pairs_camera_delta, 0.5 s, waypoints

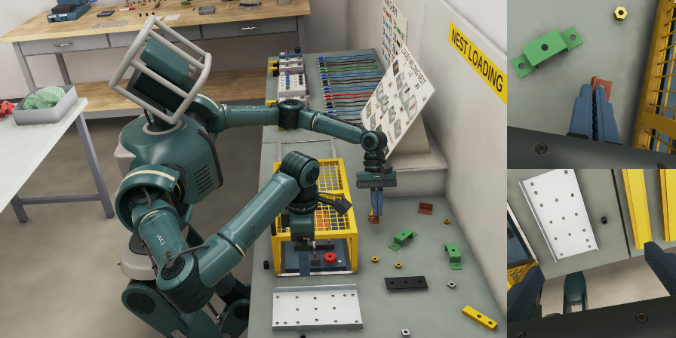R 112 177 1068, 11 84 52, -11 53 -84, 110. L 367 125 1464, 6 100 7, -99 6 10, 2. Base. Camera 986, -11 -84 -52

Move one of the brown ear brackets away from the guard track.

L: position x=+5 y=+34 z=+21 rotation rx=-0.1 ry=-0.3 rz=-0.3 grip=-2 | base forward=+0 left=+0 turn_left=+0.0
